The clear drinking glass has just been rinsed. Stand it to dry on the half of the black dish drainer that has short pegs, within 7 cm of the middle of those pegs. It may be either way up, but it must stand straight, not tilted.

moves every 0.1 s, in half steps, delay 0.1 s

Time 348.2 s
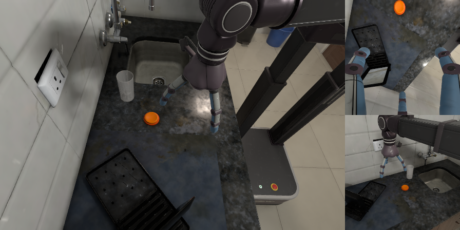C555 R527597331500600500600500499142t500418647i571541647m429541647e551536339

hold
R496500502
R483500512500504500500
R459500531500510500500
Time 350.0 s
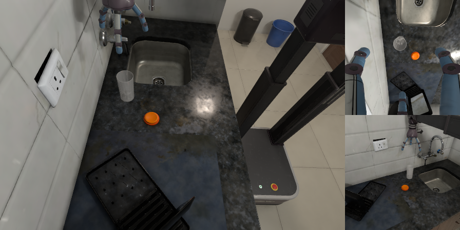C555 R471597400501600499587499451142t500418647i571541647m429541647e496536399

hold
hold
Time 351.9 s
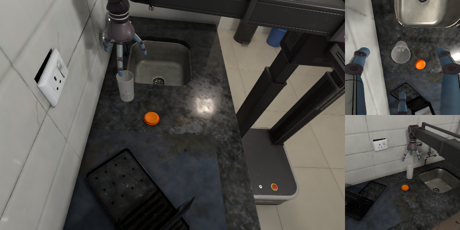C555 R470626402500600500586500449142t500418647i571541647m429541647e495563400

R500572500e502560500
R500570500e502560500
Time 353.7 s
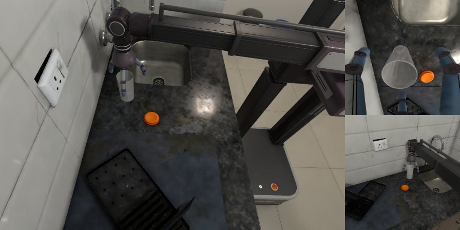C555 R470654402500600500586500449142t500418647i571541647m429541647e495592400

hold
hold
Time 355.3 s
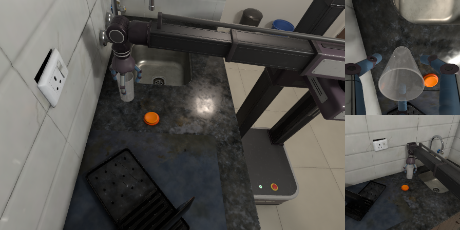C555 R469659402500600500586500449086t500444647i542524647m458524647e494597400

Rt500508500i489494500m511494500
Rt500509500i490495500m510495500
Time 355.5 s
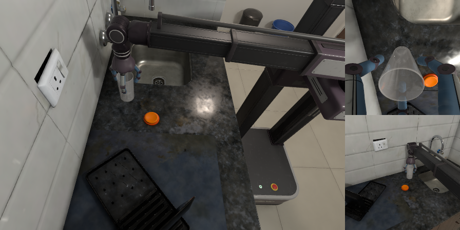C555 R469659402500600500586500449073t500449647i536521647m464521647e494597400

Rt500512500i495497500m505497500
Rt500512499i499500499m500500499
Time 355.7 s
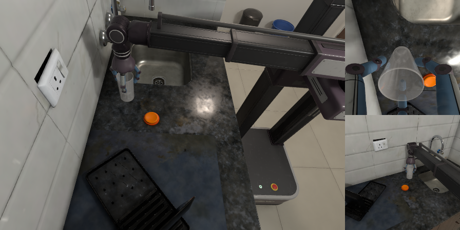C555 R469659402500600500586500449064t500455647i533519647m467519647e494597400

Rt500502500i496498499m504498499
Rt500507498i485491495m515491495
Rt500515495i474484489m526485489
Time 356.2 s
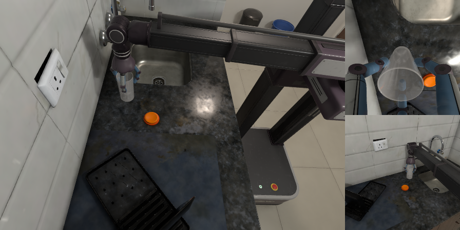C555 R469659402500600500586500449060t500459647i532517647m468517647e494597400

R500462500m530484486e502464500
R500444500t500523493e502450500
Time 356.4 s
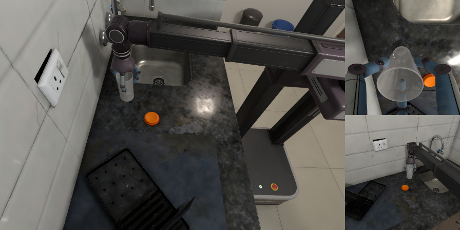C555 R469658402500600500586500449059t500459647i531517646m469517646e494597400

R500432500e502442500
R502430500i473482487m528481487e502440500
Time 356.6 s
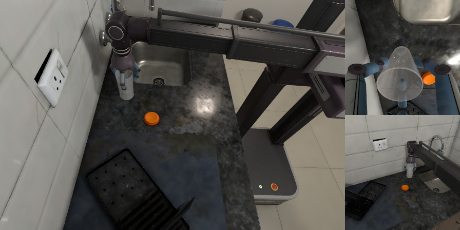C555 R469655402500600500586500449058t500458647i529518646m471519646e494593400

R502438500i475480487m526480487e502440500
R502454500
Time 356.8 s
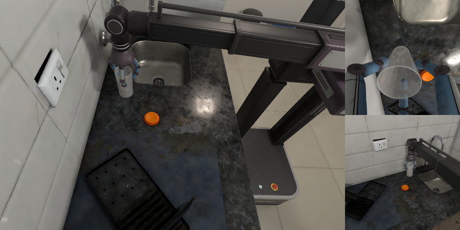C555 R469650402500600500586500449058t500457647i528519646m472520646e494588400

Rm524479487
R500490500
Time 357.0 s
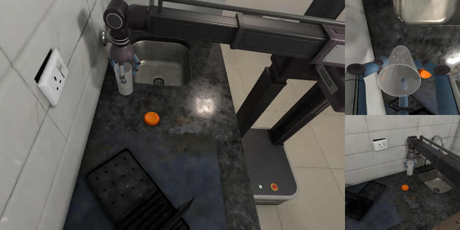C555 R469645402500600500586500449058t500457647i528519646m473519646e494583400

hold
Ri476479487m523479487
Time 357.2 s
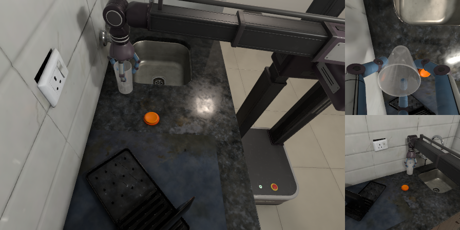C555 R469644402500600500586500449058t500456647i528518646m472519646e494582400

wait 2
R500498496i477479488m522478488
R498498482
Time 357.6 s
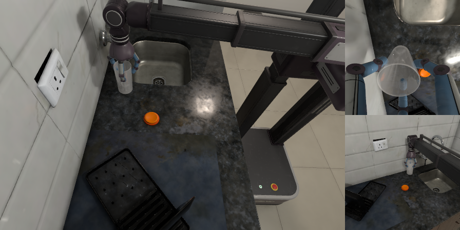C555 R469644402500600500586500449058t500456647i528518646m472518646e494582400

R495498456
R493500420
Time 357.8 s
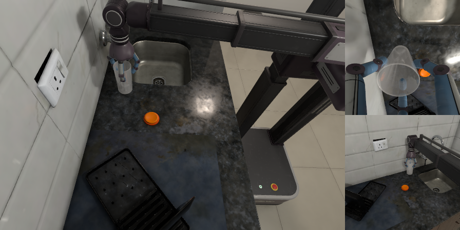C555 R469644401500600500586500449058t500455647i528517646m472517646e494582399

R493500382t500528492i479480488m522480488
R492500346
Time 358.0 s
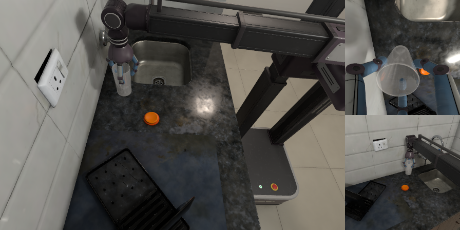C555 R468644397500600500586500449058t500455647i528517646m472517646e493582395

R495498315
R502498290i480480488m521479488
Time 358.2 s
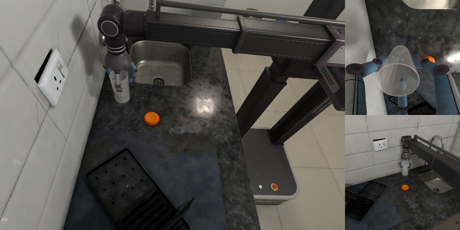C555 R468644385500600500586500449058t500455647i528517646m472517646e492582385

R510498273
R519500266
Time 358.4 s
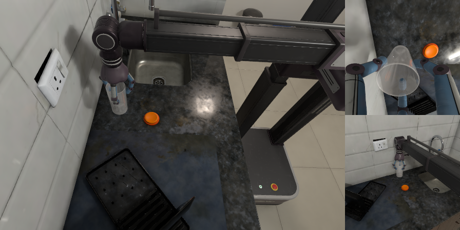C555 R467644370500600500586500449058t500455647i528517646m472516646e492582371

R530500267i481479489m520479489
R537500274
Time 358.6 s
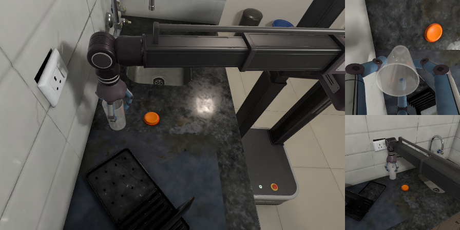C555 R468644351500600500586500449058t500454647i528516646m471516646e493582354

R543498292
R543498316
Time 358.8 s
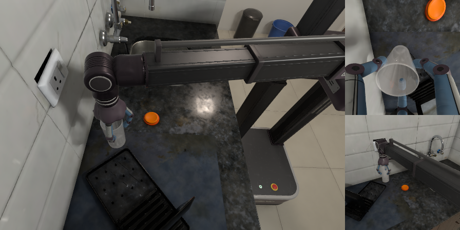C555 R471644333500600500586500449058t500454647i528516646m471516646e495582338

R541498346i482480489m519480489
R535500381
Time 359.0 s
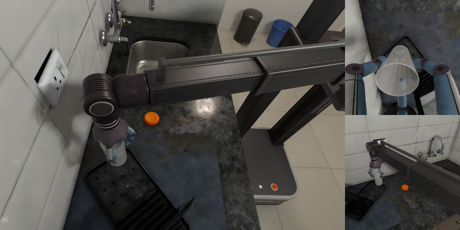C555 R474644317500600500586500449058t500454647i528516646m471516646e498582324

R525500419i483479490
R515500456
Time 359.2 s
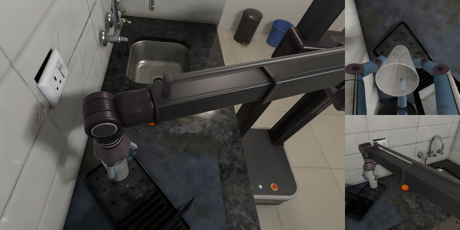C555 R477644306500600500586500449058t500454647i528516646m471516646e500582314

Rm518479490
hold
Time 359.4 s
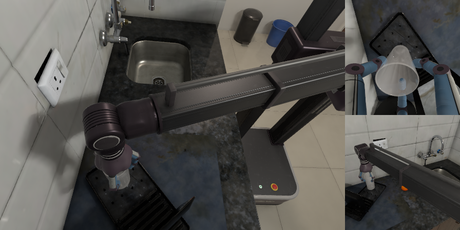C555 R478644301500600500586500449058t500454647i528515646m471515646e502582310

R502498498
hold
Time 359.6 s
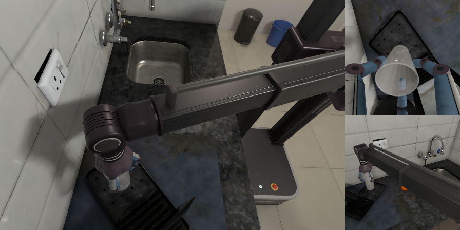C555 R479644300500600500586500449058t500453647i528515646m471515646e502582309

Ri484479490m517479490
hold
R504500498
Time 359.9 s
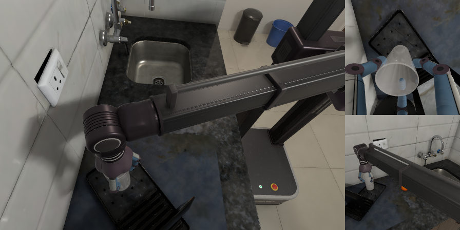C555 R479644300500600500586500449058t500453647i528515646m471515646e502582309

R506500497
hold
hold
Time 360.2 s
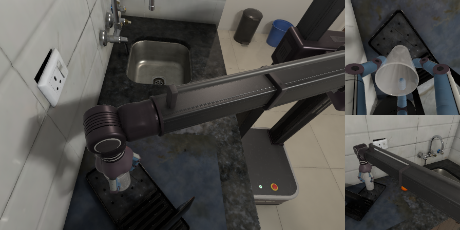C555 R479644300500600500586500449058t500453647i529515646m471515646e502582309

hold
hold
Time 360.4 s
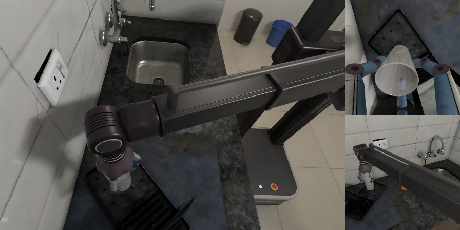C555 R479644300500600500586500449058t500453647i529515646m471515646e503582309

R500508500e502510498
R500524500e502526498
R500542500e502542498
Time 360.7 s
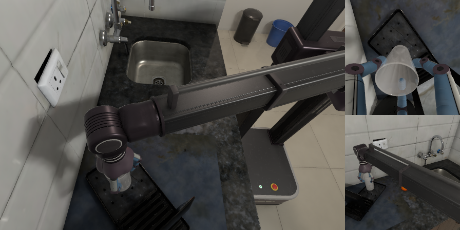C555 R479644300500600500586500449058t500453647i529515646m471515646e503582309

R500552500e502554500
R500550500e502554500
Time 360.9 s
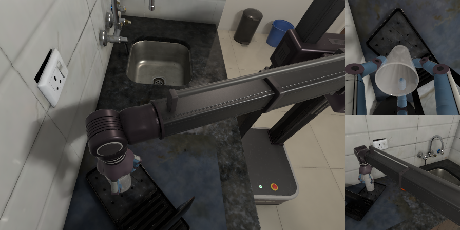C555 R479648300500600500586500449058t500453647i529515646m471515646e503585309

R502538500e502540500
hold
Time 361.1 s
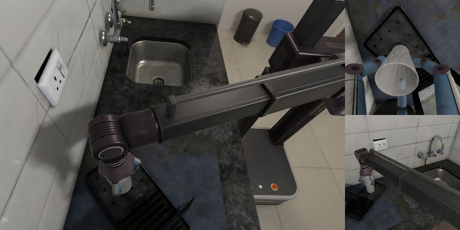C555 R479652300500600500586500449058t500453647i529515646m471515646e502589309

hold
Ri484480491m515480491
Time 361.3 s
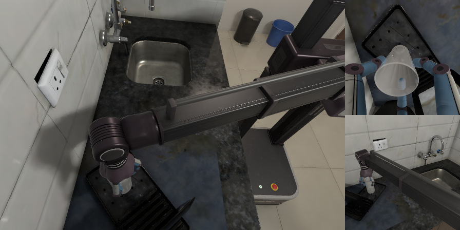C555 R480653300500600500586500449058t500453646i529514646m472514646e503592309

hold
hold
Rt500516498i491491497m509491497
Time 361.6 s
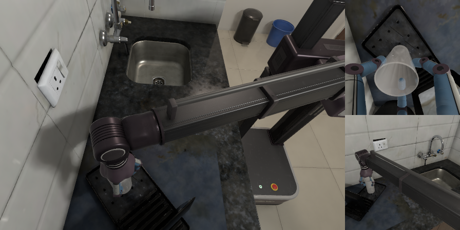C555 R480653300500600500586500449059t500452647i529514646m472515646e503592309

Rt500501500i499500500m501500500
Rt500499500i501500500m499500500
Rt500499500i501500500m498500500
R498502500t500499500i502500500m498500500
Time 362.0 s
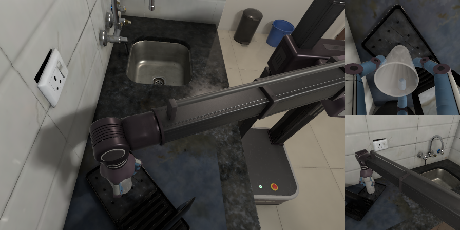C555 R480654300500600500586500449062t500450646i530515646m471516646e503592309

Rt500498500i502501500m498501500
Rt500492500i512508500m488507500
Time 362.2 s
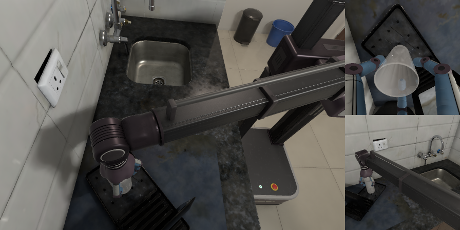C555 R479654300500600500586500449063t500450647i531515646m470516646e503592309

R500500500t500487500i518512500m483511501
Rt500491500i515511500
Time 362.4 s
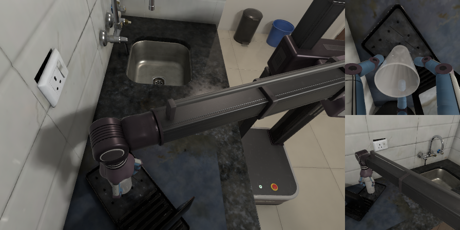C555 R479654300500600500586500449074t500445647i536519646m465519646e503592309

Rt500497500m491507500
Rt500503500
